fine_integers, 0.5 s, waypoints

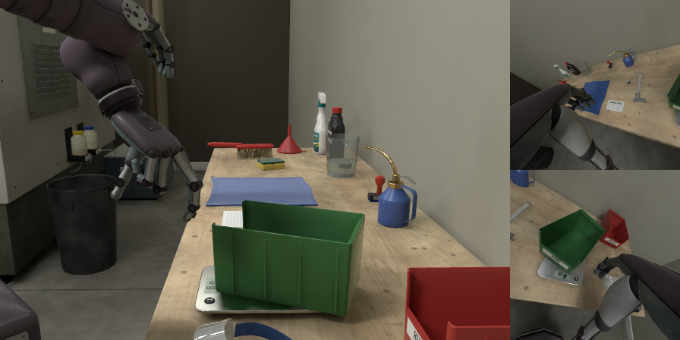R 346 -294 189, -6 12 -99, 43 -89 -14, 114, tips 15 -24 137, 24 109 141, 7 108 141, -9 32 70, -22 32 63. L 485 -65 387, 0 0 -100, -100 0 0, 114, tips 15 24 137, 21 -109 141, 4 -109 141, -13 -110 136, -28 -111 118. Camera -44 -901 411, 70 68 -23, 69 -72 0
34641,-29377,18916,-29341,-6665,477,11420,1498,-2413,13749,2391,10879,14055,669,10832,14084,-858,3223,6999,-2234,3153,6265,48516,-6549,38681,22222,-22199,-27,11420,1505,2438,13741,2105,-10924,14062,403,-10932,14050,-1255,-11000,13594,-2807,-11108,11814

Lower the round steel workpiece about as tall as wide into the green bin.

41817,-28756,18662,-29387,-8466,24,6668,1498,324,13951,2387,8259,14059,662,8252,14026,-856,3147,6953,-2235,3137,6219,48510,-6539,38684,22224,-22199,-10,11420,1505,2438,13741,2105,-10924,14062,403,-10932,14050,-1255,-11000,13594,-2807,-11108,11815
